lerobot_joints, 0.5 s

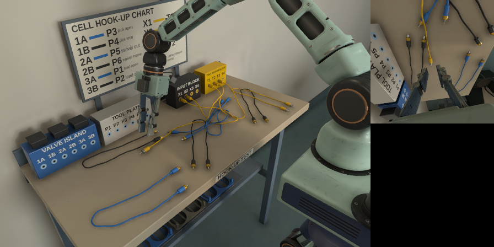R joints 12 50 32 85 -6 51 -87, 575 179 90, -7 33 -94, -98 -18 1, 28. Torso joints 413. Base. Camera -90 613 620, 61 -56 -55, -69 -72 -4
{"j1.pos": 12.1, "j2.pos": 50.3, "j3.pos": 32.3, "j4.pos": 84.5, "j5.pos": -5.8, "j6.pos": 50.7, "j7.pos": -86.9, "grip.pos": 20, "t1.pos": 412.8, "forward.pos": 0.0, "left.pos": 0.0, "turn_left.pos": 0.0}

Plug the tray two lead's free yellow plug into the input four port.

{"j1.pos": 10.9, "j2.pos": 52.1, "j3.pos": 31.9, "j4.pos": 84.5, "j5.pos": -6.3, "j6.pos": 48.9, "j7.pos": -86.8, "grip.pos": 20, "t1.pos": 412.8, "forward.pos": 0.1, "left.pos": 0.0, "turn_left.pos": 0.0}
